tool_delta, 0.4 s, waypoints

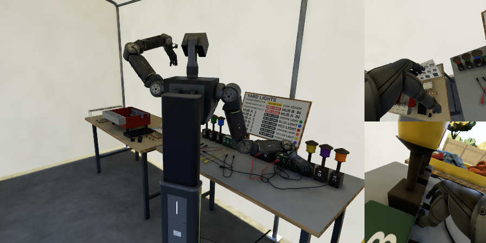R 750 708 1345, 39 91 17, 57 -9 -82, 18, tips 14 18 91, 14 61 91, 5 37 62, -9 34 55, -18 33 50. L -65 105 1855, 0 100 0, -38 0 -93, 81, tips 13 10 103, 18 -89 104, 3 -90 105, -11 -90 102, -24 -88 86. Base. Camera 1570, 0 28 96, 100 0 0

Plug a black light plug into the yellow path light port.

R473502498500500500495t500503499i500497500m500499500r500500500l500500500 L499501500500500500500 B500500500
